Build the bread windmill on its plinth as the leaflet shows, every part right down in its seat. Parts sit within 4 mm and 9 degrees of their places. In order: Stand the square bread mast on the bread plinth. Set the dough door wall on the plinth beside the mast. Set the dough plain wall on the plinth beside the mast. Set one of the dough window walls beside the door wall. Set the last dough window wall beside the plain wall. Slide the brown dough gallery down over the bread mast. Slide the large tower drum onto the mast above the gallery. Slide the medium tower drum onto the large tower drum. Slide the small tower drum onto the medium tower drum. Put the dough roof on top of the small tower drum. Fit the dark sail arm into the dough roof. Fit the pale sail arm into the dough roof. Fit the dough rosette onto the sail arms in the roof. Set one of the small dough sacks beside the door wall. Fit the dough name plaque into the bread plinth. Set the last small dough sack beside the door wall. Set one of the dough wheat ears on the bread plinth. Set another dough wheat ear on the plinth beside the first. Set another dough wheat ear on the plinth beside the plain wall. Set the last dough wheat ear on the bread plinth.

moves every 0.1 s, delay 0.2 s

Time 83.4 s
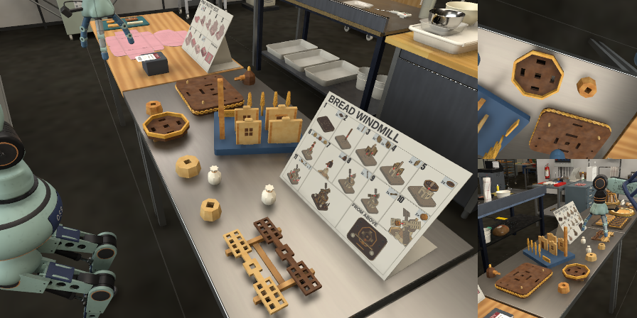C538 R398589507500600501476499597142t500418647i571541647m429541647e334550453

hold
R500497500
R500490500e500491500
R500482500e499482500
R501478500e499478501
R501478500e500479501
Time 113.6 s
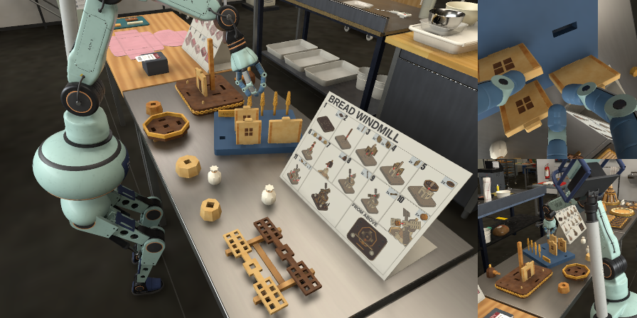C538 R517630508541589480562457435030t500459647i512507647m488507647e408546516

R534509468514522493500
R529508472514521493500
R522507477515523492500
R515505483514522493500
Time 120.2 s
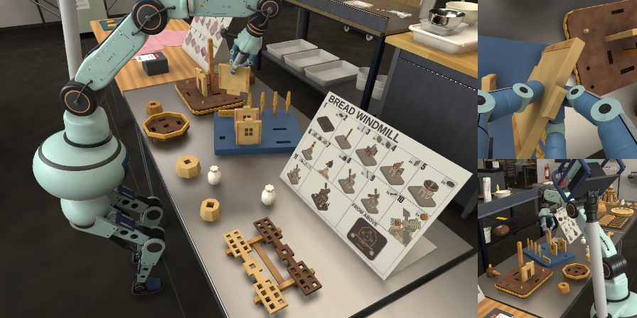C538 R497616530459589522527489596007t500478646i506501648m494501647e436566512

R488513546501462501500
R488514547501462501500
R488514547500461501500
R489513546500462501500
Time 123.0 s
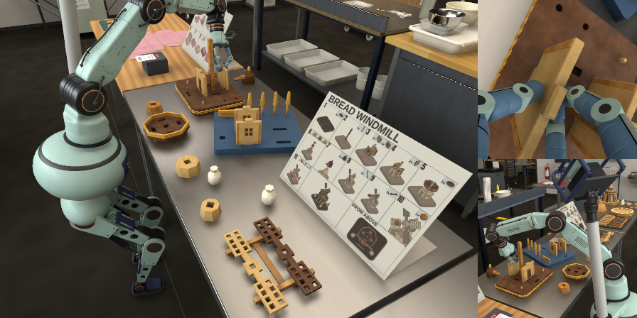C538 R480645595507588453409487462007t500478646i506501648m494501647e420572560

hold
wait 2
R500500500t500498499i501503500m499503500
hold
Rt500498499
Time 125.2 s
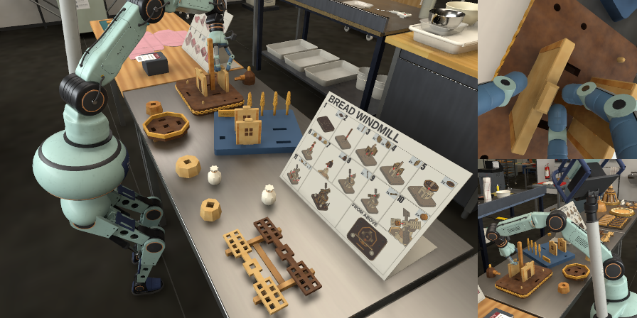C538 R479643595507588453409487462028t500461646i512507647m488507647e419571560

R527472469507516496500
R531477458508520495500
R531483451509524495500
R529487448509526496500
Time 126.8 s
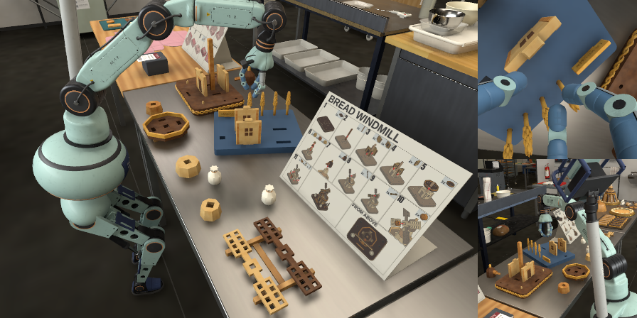C538 R511631517475596513472480594028t500461646i512507647m488507647e439570512

R492506491500509503500
R498502498
R500500500500500500500
hold
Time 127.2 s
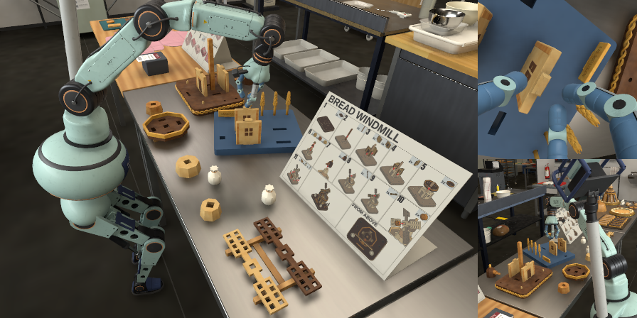C538 R507635510473594521494477597028t500461646i512507647m488507647e438569506

R500502500t500505500i495497500m504497500
R501511502
R501520504t500505500i495497500m505497500
R501522503500500501500t500505500i495497499m505497499
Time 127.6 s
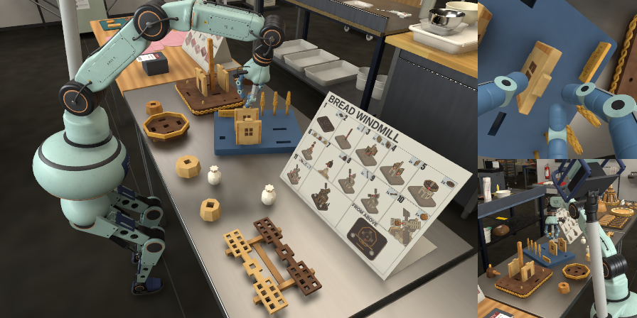C538 R507636511473594521494476597024t500463646i510506647m490506647e438569506

R500519500t500505500m505498499
R500514498t500505500
R500509498t500505500i497499499
R501504498t500505500m503499499
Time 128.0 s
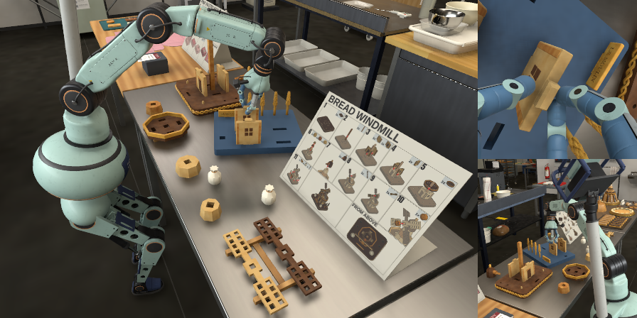C538 R508644511472594521495476597014t500469646i507503647m493503647e440571506

Rt500505500
R500500499t500505500
Rt500505500m503499499
Rt500501500
Rt500503498i492496496m507497496
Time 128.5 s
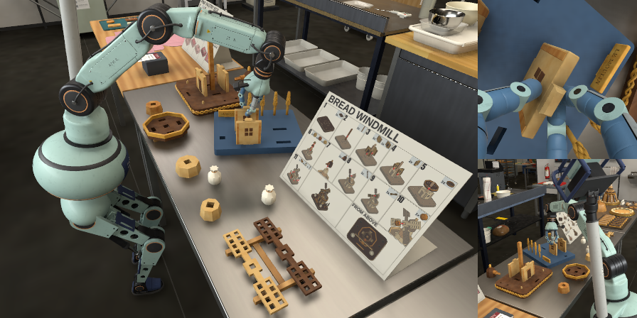C538 R508646511472594521494476597009t500476647i507503648m494503647e440572506

Rt500504498i492496495m508496495
Rt500505498i491495495m509496495
hold
hold
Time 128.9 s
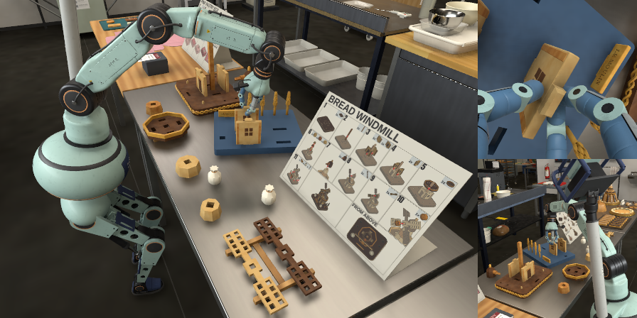C538 R508646511472594521495476597008t500477646i506502647m494502647e440572506

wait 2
Rm508497496
hold
R500498500
R500495500
R500491500
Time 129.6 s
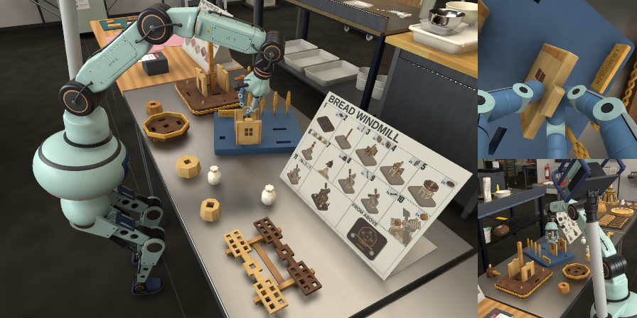C538 R508646511472594521495476597007t500478646i506502647m494501647e440572506

R500487500
R499480500
R499476500
R500484500
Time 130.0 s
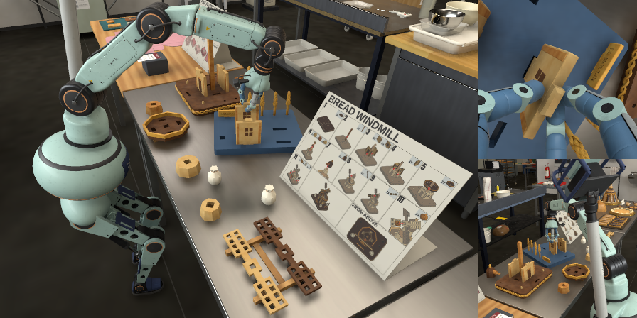C538 R508642511472594521495476597007t500478646i506502647m494501647e440571506

R500495500
hold
hold
R487494508
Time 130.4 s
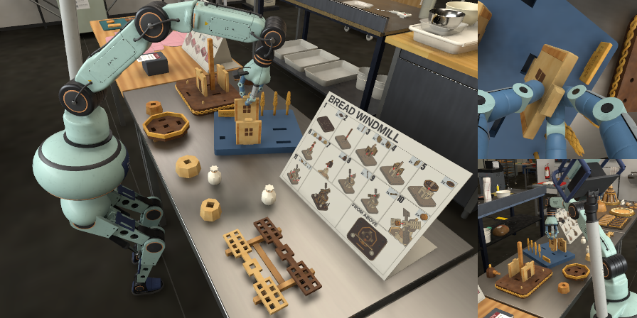C538 R508636511472594521494476597007t500478646i506502647m494501647e439570506

R472488517500499500500
R461482526500498500500
R458480533499497500500
R461480541499496500500
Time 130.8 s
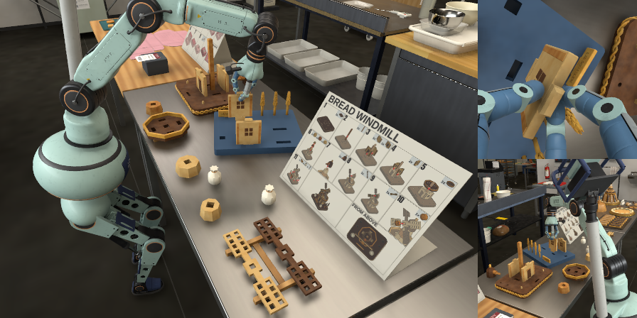C538 R500633516472594521494476597007t500478646i506502647m494501647e433564508

R466482548499493500500
R477488555498489500500
R488496561498486500500
R496507561498485501500
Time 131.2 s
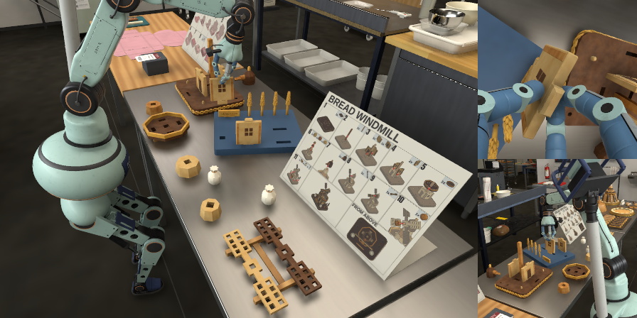C538 R484625534471594517485478596007t500478646i506502647m494501647e418552515

R499515560498484500500
R498519552498486500500
R495521545499489500500
R493519534500493500500
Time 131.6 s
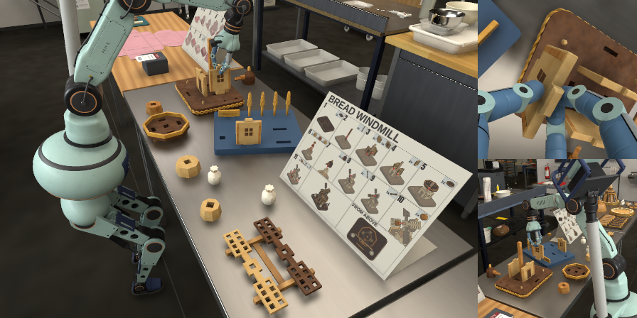C538 R482629560468595506463482591007t500478646i506502647m494501647e420555526

R492516526500495500500
R493511518
R495507512
R497504506
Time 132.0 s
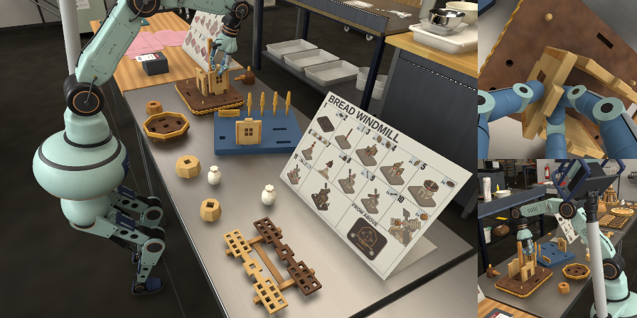C538 R478637574468595501454483587007t500478646i506502647m494501647e423560534

hold
hold
hold
hold
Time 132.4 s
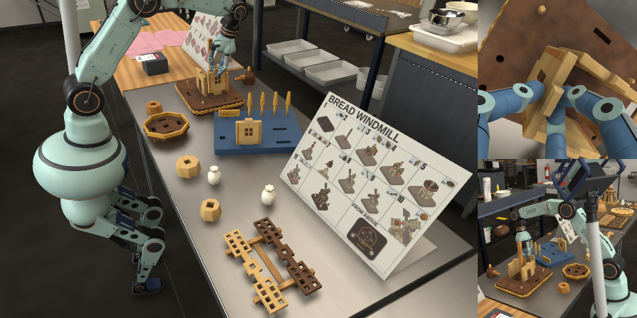C538 R477639577468595501454483587007t500478646i506502647m494501647e423560536

R499500503499500499500
R498501505497500498500
R498501505
R498501505
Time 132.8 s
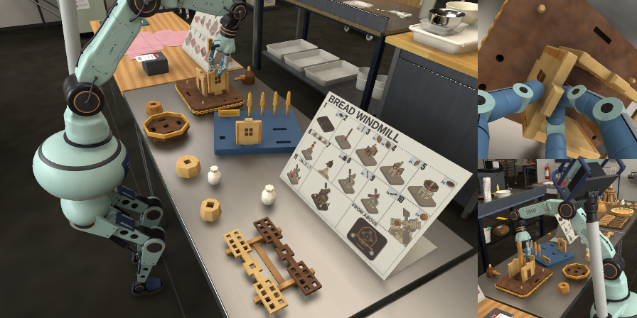C538 R477639578469595500454485587007t500478646i506502647m494501647e423560536

R500500504
R501500503
R501500503500501500500
R499500504500503500500
